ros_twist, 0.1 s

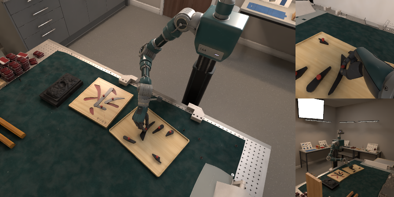R 502 -125 834, 9 40 -91, 100 -7 6, 1, tips 15 35 124, 16 58 126, 6 44 69, -10 41 61, -22 40 55. Base. Camera 1005 107 1811, -56 -26 -78, -50 86 7

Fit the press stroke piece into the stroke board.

twist: {linear: {x: 0.002, y: 0.002, z: 0.065}, angular: {x: 0.00, y: 0.00, z: 0.00}}
gripper: {position: 0.000}
thumb: {thumb_x: 0.000, thumb_y: 0.000, thumb_z: 0.000}
index: {index_x: 0.000, index_y: 0.000, index_z: 0.000}
middle: {middle_x: 0.000, middle_y: 0.000, middle_z: 0.000}
ring: {ring_x: 0.000, ring_y: 0.000, ring_z: 0.000}
little: {little_x: 0.000, little_y: 0.000, little_z: 0.000}
cmd_vel: {linear: {x: 0.000, y: 0.000}, angular: {z: 0.00}}
